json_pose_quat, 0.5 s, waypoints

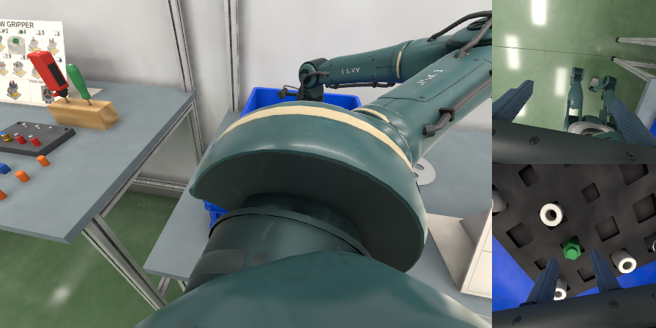R 62 -646 77, 0 -2 -100, -18 -98 2, 44. L 353 221 407, 0 0 -100, 0 -100 0, 110. Base. Head -72 42. Camera 55 -80 474, 23 -71 -67, -95 -31 0
{"right": {"position": [0.062, -0.646, 0.077], "rotation": [0.010, 0.996, -0.091, 0.002], "gripper": 0.044}, "left": {"position": [0.353, 0.221, 0.407], "rotation": [0.000, 1.000, 0.000, -0.001], "gripper": 0.110}, "base": [0.000, 0.000, 0.000], "head": [-1.257, 0.733]}

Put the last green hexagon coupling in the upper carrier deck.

{"right": {"position": [0.064, -0.644, 0.043], "rotation": [0.007, 0.997, -0.080, 0.001], "gripper": 0.004}, "head": [-1.255, 0.733]}
